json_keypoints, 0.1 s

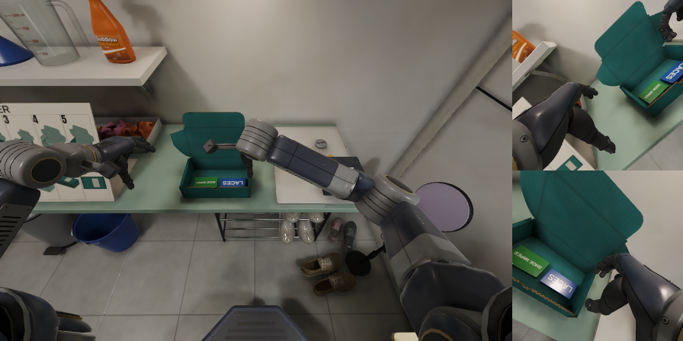R 538 23 98, 4 0 -100, 100 7 4, 54, tips 15 12 124, 24 81 125, 6 81 125, -10 41 66, -21 39 59. L 488 323 145, 23 -5 -97, -95 20 -24, 96, tips 15 13 123, 23 -106 124, 6 -106 125, -10 -40 66, -21 -39 60. Base. Head 0 49. Camera 111 2 559, 66 0 -75, 0 -100 0
{"right": {"points": [532.8, 22.4, 217.4, 500.7, 19.9, 95.9, 574.9, 25.1, 99.1], "thumb": [14.9, 11.7, 124.4], "index": [23.7, 81.0, 125.1], "middle": [6.0, 81.3, 124.7], "ring": [-10.2, 40.7, 65.8], "little": [-21.3, 39.3, 59.4]}, "left": {"points": [460.2, 328.4, 261.6, 433.3, 334.5, 131.1, 543.4, 310.7, 159.0], "thumb": [15.2, 12.5, 122.9], "index": [23.4, -105.6, 124.1], "middle": [6.3, -106.5, 125.3], "ring": [-10.1, -39.9, 66.2], "little": [-21.5, -38.7, 59.9]}, "base": [0.0, 0.0, 0.000], "head": [-0.001, 0.851]}

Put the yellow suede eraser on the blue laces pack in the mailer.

{"right": {"points": [530.6, -31.0, 221.8, 497.7, -34.8, 100.7, 571.3, -27.0, 103.1], "thumb": [14.8, 12.3, 124.3], "index": [23.6, 80.9, 125.8], "middle": [6.0, 81.5, 124.8], "little": [-20.9, 39.4, 59.5]}, "left": {"points": [460.0, 328.0, 261.4, 433.2, 334.2, 131.0, 543.3, 310.5, 158.9], "thumb": [15.1, 12.6, 123.2], "index": [23.5, -106.0, 123.7], "middle": [6.5, -106.8, 125.0], "ring": [-10.1, -39.9, 65.6], "little": [-21.2, -38.7, 59.7]}, "base": [0.2, 0.0, 0.000]}
